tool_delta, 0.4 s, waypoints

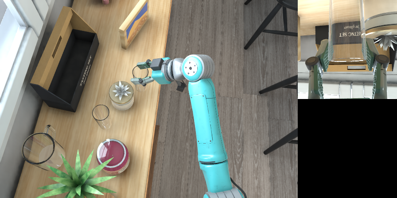R -27 858 458, -74 62 25, -32 0 -95, 51. Camera 960, 1 92 39, 100 -1 0

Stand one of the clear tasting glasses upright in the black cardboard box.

R492500494500500500492
